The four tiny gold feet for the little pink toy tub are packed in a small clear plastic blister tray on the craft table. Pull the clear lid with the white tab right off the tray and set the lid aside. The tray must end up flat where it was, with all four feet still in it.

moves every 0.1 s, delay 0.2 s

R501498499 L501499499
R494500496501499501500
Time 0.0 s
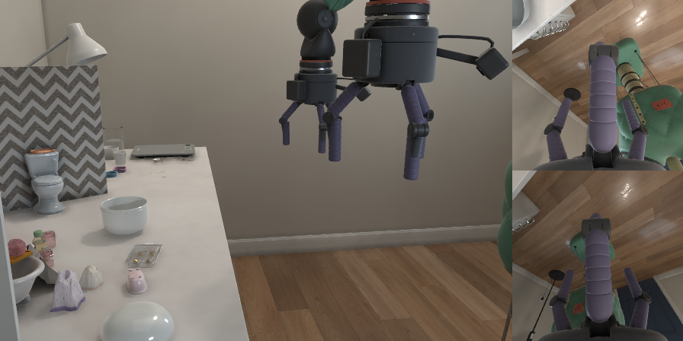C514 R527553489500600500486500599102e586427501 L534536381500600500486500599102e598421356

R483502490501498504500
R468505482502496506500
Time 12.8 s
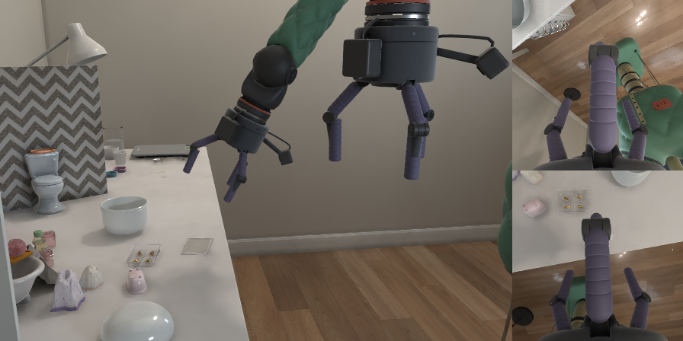C514 R480566469454589500455477586102e565450488 L534536381500600500486500599102e598421356

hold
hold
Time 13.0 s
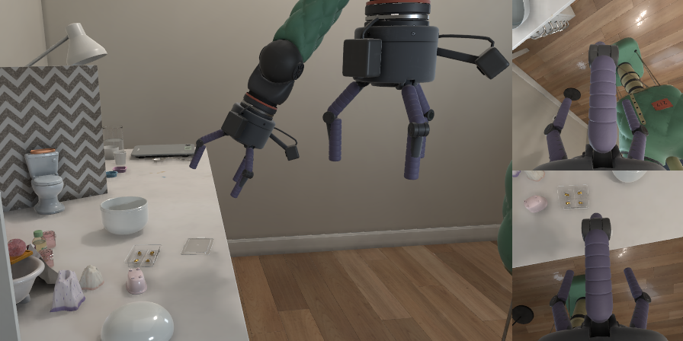C514 R482565468454589500455477586102e567448488 L534536381500600500486500599102e598421356

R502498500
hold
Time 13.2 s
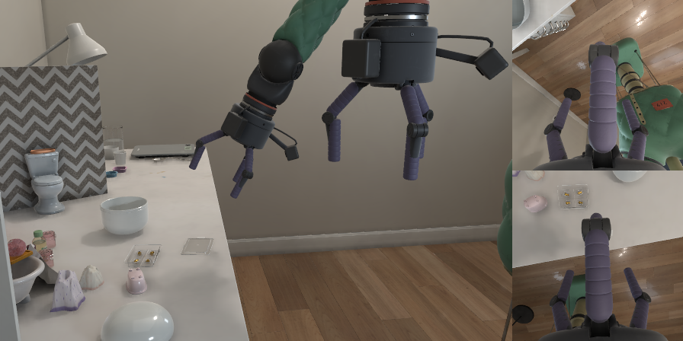C514 R481565468455589500455477586102e567448488 L534536381500600500486500599102e598421356

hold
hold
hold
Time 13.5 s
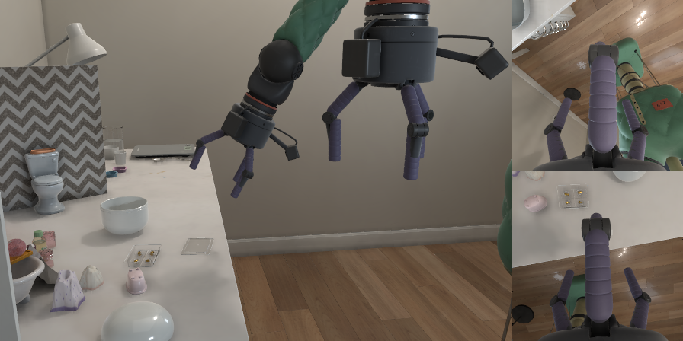C514 R482565469455589500455477586102e567447488 L534536381500600500486500599102e598421356

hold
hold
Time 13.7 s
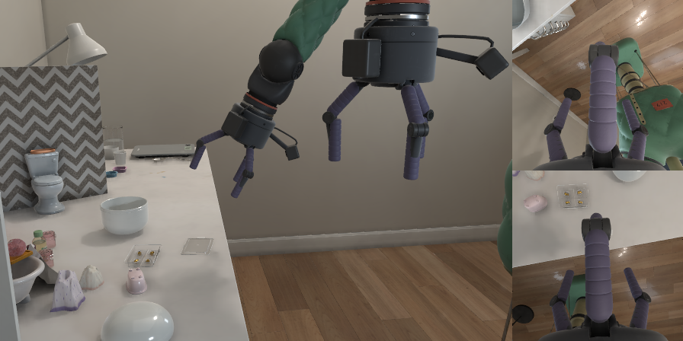C514 R482565469455589500455477586102e567447488 L534536381500600500486500599102e598421356

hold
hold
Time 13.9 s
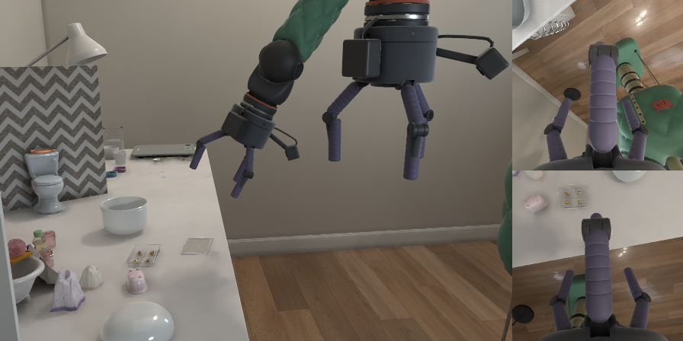C514 R482565469455589500455477586102e567447488 L534536381500600500486500599102e598421356

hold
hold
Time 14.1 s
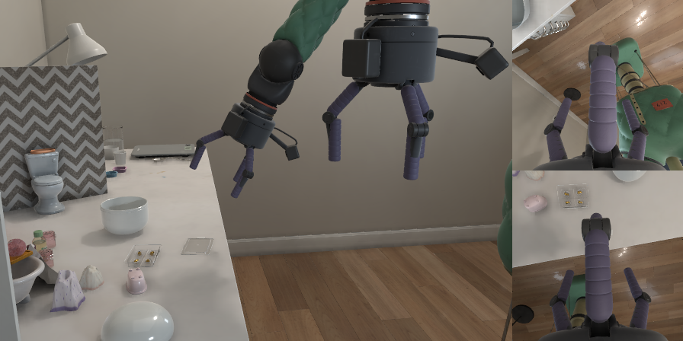C514 R482565469455589500455477586102e567447488 L534536381500600500486500599102e598421356

done
